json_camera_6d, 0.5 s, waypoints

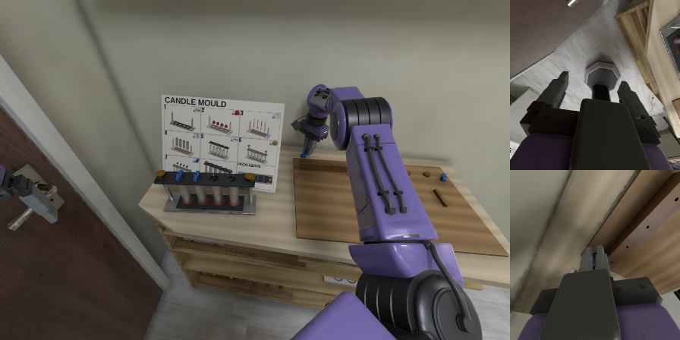R 210 -77 836, -4 75 66, 62 54 -57, 9. L -412 99 362, 0 73 69, 83 -38 41, 94. Base. Head -34 43. Camera 1426, 0 -73 -69
{"right": {"position": [0.210, -0.077, 0.836], "rotation": [0.784, -0.390, 0.484, 0.620, 0.539, -0.570], "gripper": 0.009}, "left": {"position": [-0.412, 0.099, 0.362], "rotation": [-0.560, -0.569, 0.602, 0.828, -0.385, 0.408], "gripper": 0.094}, "base": [0.000, 0.000, 0.000], "head": [-0.595, 0.757]}

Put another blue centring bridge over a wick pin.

{"right": {"position": [0.202, -0.153, 0.733], "rotation": [0.760, -0.409, 0.504, 0.648, 0.524, -0.552], "gripper": 0.000}, "left": {"position": [-0.412, 0.099, 0.362], "rotation": [-0.560, -0.569, 0.602, 0.828, -0.385, 0.407], "gripper": 0.094}, "base": [0.000, 0.000, 0.000], "head": [-0.594, 0.757]}
